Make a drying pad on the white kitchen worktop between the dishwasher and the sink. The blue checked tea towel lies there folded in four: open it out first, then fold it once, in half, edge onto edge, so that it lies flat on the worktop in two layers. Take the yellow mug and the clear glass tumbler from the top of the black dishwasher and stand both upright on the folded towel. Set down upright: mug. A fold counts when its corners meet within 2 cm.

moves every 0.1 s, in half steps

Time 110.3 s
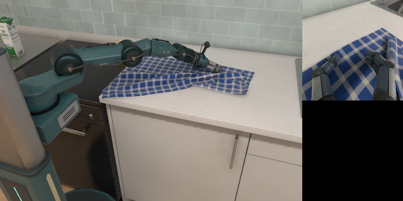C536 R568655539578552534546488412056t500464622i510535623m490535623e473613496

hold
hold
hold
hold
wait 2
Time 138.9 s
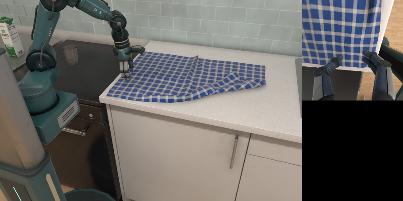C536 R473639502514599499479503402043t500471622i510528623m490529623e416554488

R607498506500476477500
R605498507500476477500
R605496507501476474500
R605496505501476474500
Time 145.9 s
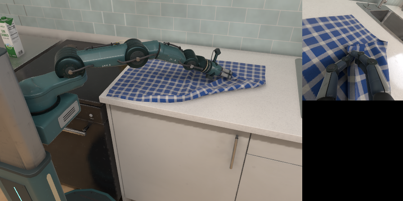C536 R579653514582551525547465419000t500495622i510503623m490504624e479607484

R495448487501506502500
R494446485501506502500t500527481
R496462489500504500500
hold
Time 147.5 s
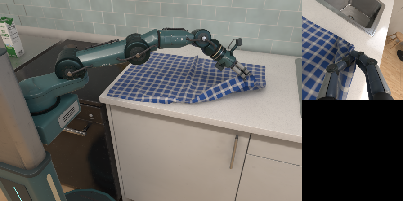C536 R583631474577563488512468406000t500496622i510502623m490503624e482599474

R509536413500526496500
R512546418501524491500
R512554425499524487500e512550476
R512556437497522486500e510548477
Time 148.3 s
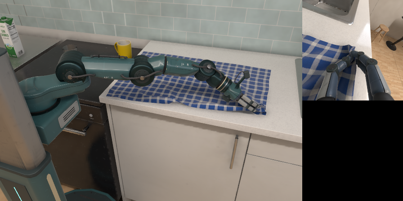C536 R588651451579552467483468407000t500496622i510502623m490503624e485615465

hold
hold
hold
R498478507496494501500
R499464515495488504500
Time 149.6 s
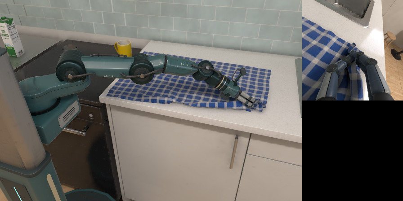C536 R589653461583552479499464407000t500496622i510502623m490503624e485615467

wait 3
Rt500523484i500483490m500480488
Rt500508494i500497496m500494495
Rt500488500i500514500m500512499
Rt500481501i500519501m500518500
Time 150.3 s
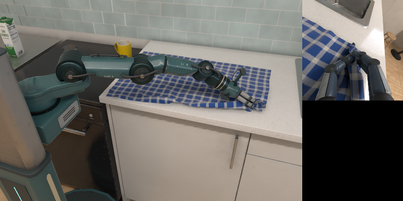C536 R589653462583552479499464407002t500492621i510508622m490508622e485615467

Rt500479501i500520501m500519500
Rt500489501i500511501m500511501
Ri500504500m500504500
hold
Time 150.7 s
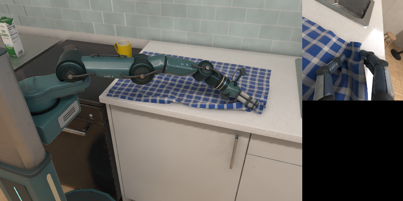C536 R589653462583552479499464407030t500477622i510522623m490522623e485615467

Rt500501500
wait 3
R497490499
R497474497502500499500
R494464490506500500500
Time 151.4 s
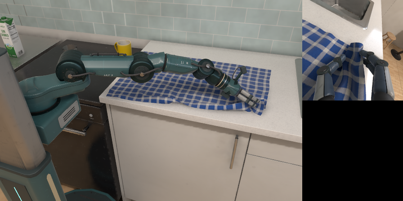C536 R589650461583552480499465406030t500477622i510522623m490522623e485613467

R492462479515500499500
R491466471520500497500
R492472467522500496500
R493482475518500497500
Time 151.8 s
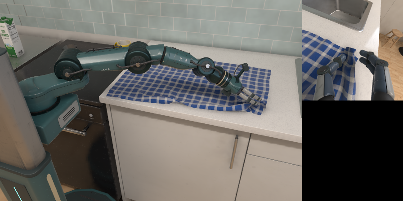C536 R588643456584552487499478402030t500477622i510522623m490522623e484602464

R496490484
R497496497
hold
hold
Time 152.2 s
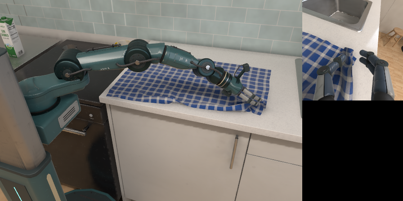C536 R588643455584553488499480402030t500477622i510522623m490522623e484599462

R501504497512498498500
R503512497526494494500
R503514492531494492500
R503514492531494492500
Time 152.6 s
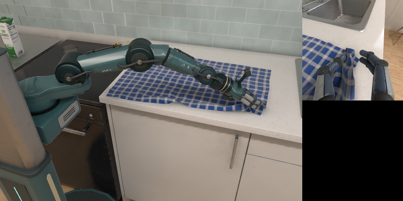C536 R589646454586550500501497400030t500477622i510522623m490522623e486596456

R504514494531494492500
R502516495531494492500e503530430
R500520504524494495500
R499526515514496497500
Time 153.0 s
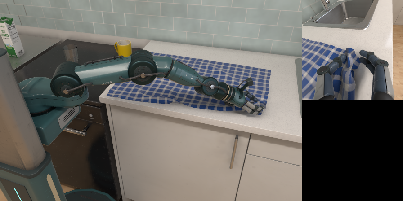C536 R591650454588545511505516401030t500477622i510522623m490522623e487601444

R501526519
R499522515502498499500
hold
hold
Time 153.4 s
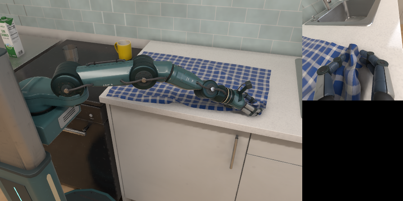C536 R591653457589545513506517402030t500477622i510522623m490522623e488606445

R496502500
hold
hold
R496506501
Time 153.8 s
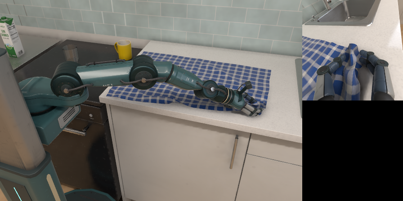C536 R591653456589545513506517402030t500477622i510522623m490521623e488606445

R498508501
R496508501
R496508501m500502501
hold
Rm500503501
hold
Rm500504502
hold
Rm500505502
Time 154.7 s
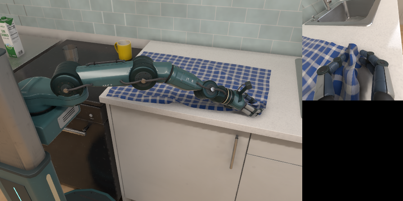C536 R591653456589544513506517402029t500477622i510522623m490520623e488606445

R497508499
R499508485503504501500
R499508470503506501500
R501508457500508500500m500507502
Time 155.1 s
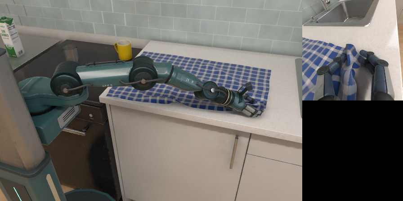C536 R591653455589544512505518402028t500477622i510522623m490518623e488607444

R499508453500508500500m500509502
R499508453500510500500m500510502
R499508453500510500500m500511502
R499508458500508500500m500512502
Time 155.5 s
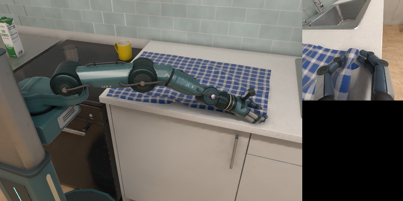C536 R592653444590543506499517402028t500477622i510522623m490518623e488606441

R498508460500508500500m500512502
R498508473m500512502
Rm500512501
Rm500512501
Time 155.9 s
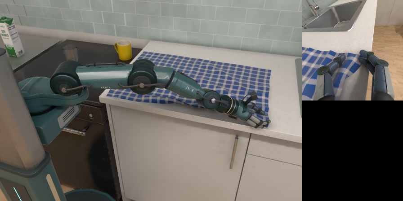C536 R592653439591542503496517402029t500477622i510522623m490520623e488607439

hold
Rm500512502
hold
R497506497
R496490500498500501500
R496474500492498501500
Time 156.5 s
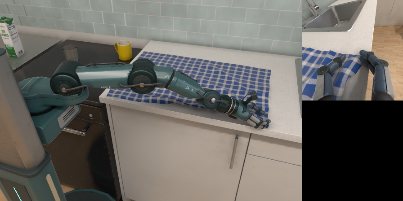C536 R592653439590543503496516401032t500477622i510522623m490526624e488605439

R496472506482494503500m500506501
R495484508474490504500m500495499
R494492511469488503500m500491499
R494494511467488504500m500491499
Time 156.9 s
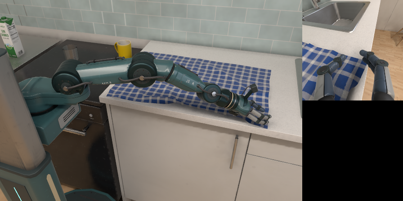C536 R592649440589545501502499400033t500477622i510522623m490527624e488601442

R494496511465488505500
R495498508469488503500
R496498506482492503500
hold
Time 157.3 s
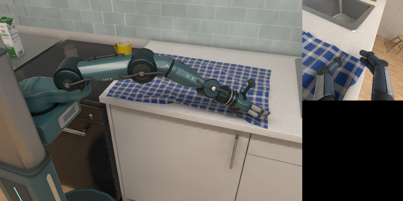C536 R591649442588548499510479403030t500477622i510522623m490522624e488600445

hold
R494508496498502501500
R493518492499502503500
R493524494499500503500
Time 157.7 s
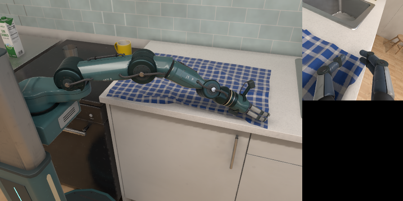C536 R591651441587549498510478403030t500477622i510522623m490522624e488601445

R495524491499500503500
R495520498
R495516498
R496510500
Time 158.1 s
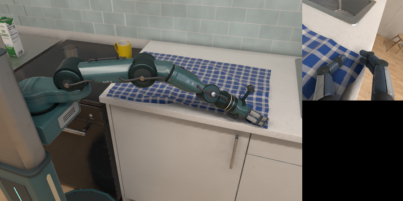C536 R591655440587549498510478403029t500478622i510522623m490522624e488604445

Rt500499500
hold
hold
Rt500498501
Rt500497501
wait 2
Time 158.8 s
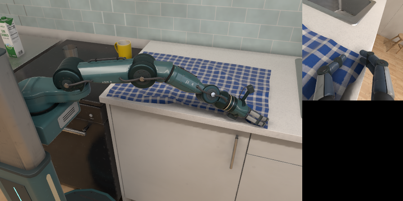C536 R591655441587549498510478403029t500479622i510522623m490522624e488604444

R497510497503500501500t500497501
R497510497507500502500
Rt500496501
hold
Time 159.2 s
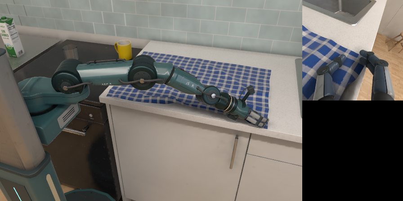C536 R591655440587549500510482402030t500477622i510522623m490522623e488605442

hold
hold
hold
R498508501503500503500
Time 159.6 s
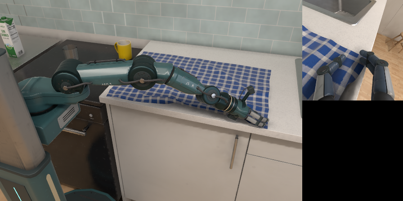C536 R591655440587549500510482402030t500477622i510522623m490522623e488605442

R496508501505502502500
R496508500m500499500
R496508501501500502500
hold
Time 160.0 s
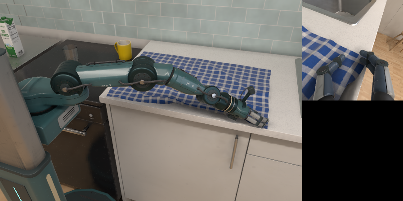C536 R591655440587549501510484402031t500476622i510522623m490522623e488605441

hold
hold
Rt500505500i500495500m500495500
R496508501498500501500
R496508501494500502500t500506500i500495500
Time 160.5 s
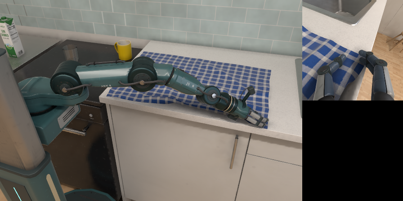C536 R591655440587549501510483402026t500479623i510519623m490521623e488605441

R497508503492500501500t500506500i500495500m500495500
R497508503492500501500t500506500i500495500m500494500
R497508503492502501500t500506500i500495500
R498508501487502501500t500506500i500495500m500493500
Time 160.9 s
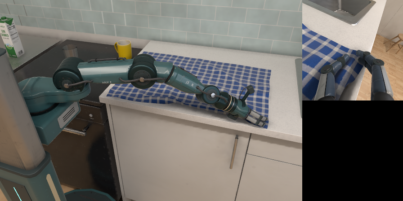C536 R591655440587549497510477403016t500486622i510513623m490519624e488605445

R496508501485500499500t500505500i500495500
R496508501487500499500t500505500i500495500m500493499
R496506501489502500500t500505500i500495500m500492499
Rt500505500i500495500m500497499
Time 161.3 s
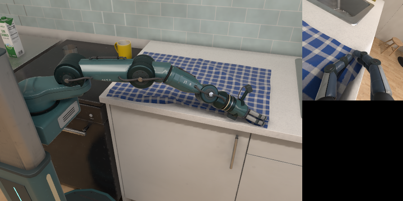C536 R591655440588547493509468406005t500492622i510508623m490516624e487608450

Rt500505500i500495500
Rt500505500i500495500
Rt500505500i500494500m500497499
Rt500502499i500498499
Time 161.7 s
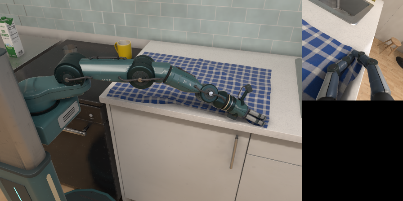C536 R591655440588547492509467406000t500496623i510504624m490517624e487609450

Rt500512493i500490495m500487496
Rt500522486i500482490m500479492
Rt500527480i500477486m500474488
R496506501t500523482
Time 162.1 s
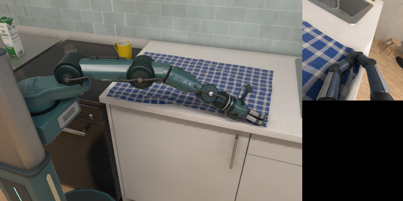C536 R591655440588547492509467406000t500503620i510500622m490512623e487609450

Rt500520484i500483489m500478490
Rt500516487i500490493
Ri500491494
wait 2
R496500501
R496494501
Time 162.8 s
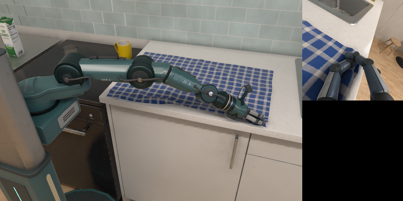C536 R591655440588547492509467406000t500507617i510491617m490512623e487608450

R497482503
R493472503t500514490i500493496m500480491
R488464502t500509495i500497499m500485494
R489464504t500504498i500501501m500490496
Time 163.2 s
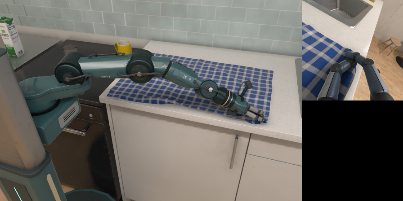C536 R590651441588548492509467406000t500507618i510492618m490512623e486602451

R492476501i500499500m500489496
Rt500506497i500497499m500487495
Rt500505497m500488495
R498498501
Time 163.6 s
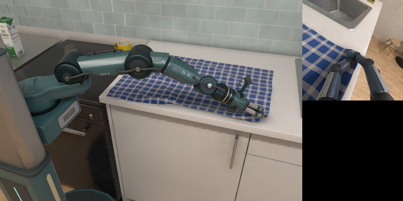C536 R589648441588548492509467406000t500507618i510494620m490513624e486600451

Rt500506497m500487495
hold
hold
hold
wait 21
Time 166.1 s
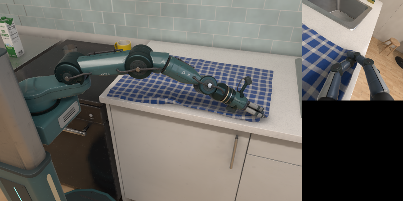C536 R589648441588548492509467406000t500507619i510494620m490513624e486600451

R486472508500502500500
R477444518498506501500
R466424528499508503500t500507495i500495497m500486494
R461416532501512502500t500510494i500493496m500483493
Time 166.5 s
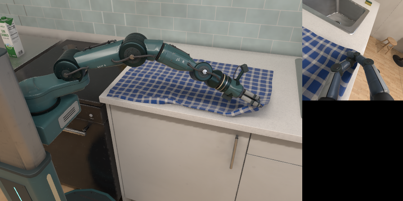C536 R584636445587548488505467406000t500507618i510493620m490513624e481592457

R457412534501514502500t500507496i500495497m500486494
R452414538501514502500t500509494i500494496m500484493
R447418542501516502500t500512492i500492495m500481492
R443422546501516502500t500514489i500490493m500479490
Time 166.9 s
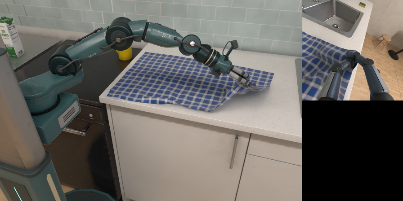C536 R574618454585549480496468405000t500507619i510493619m490513624e471582468

R439426547501518502500t500516488i500488493m500477489
R437428548499518503500t500518485i500487491m500475487
R433434547499518503500i500488492
R428440547501520502500
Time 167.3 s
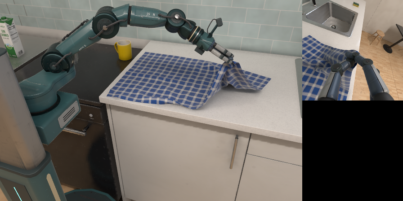C536 R560604464581550470485468407000t500508618i510491618m490512624e458575478

R422450547501522502500e442468544
R415458548501522502500e439470543
R411464547501522504500t500517486
R408470546501522504500
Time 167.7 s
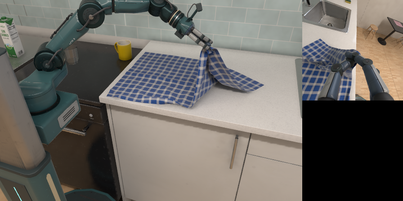C536 R542596474575552459472468409000t500508618i510490618m490512624e445569487

R407478542501522504500
R406486538501522504500
R404498535501524502500
R403508531501524502500
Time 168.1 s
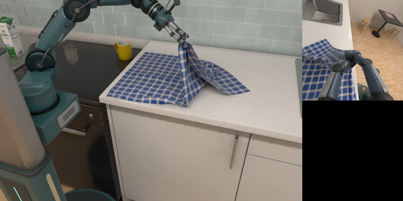C536 R522594482567553448458469415000t500508618i510490618m490512624e431565493

R401514527501522504500
R402518523501522504500
R403526520501524504500
R405534520501524504500
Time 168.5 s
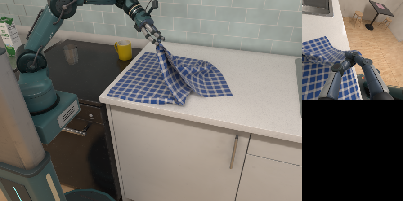C536 R501598487557555439446469422000t500508618i510489618m490512624e418563496

R408542516501522504500
R412548510501522504500
R417550508503522501500
R421552507503522501500
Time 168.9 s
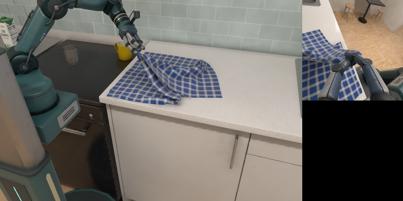C536 R482608490547556432435470430000t500508618i510489618m490512624e409564497

R425558505501520504500e469602491
R428564502501520504500t500516487i500491494m500476488e475620484
R442560499501516504500t500514489i500493495m500478489e483612483
R459552499503514501500t500509493i500497498m500482492e492588490
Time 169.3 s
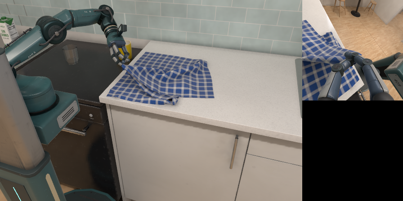C536 R468621490537558427428469438000t500508618i510489618m490513624e404586495

R478534500t500505496i500499500m500486494e496556495
R492512501500504500500t500505497i500500501m500487495
Ri500499499
R502500499
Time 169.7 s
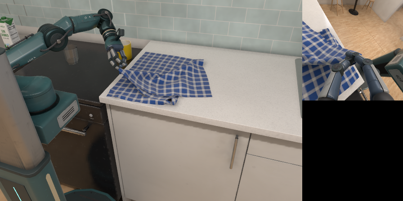C536 R465624491535558426426470440000t500507618i510491620m490513624e403593494

hold
hold
R504500499
R506500498
R506500498i500498499
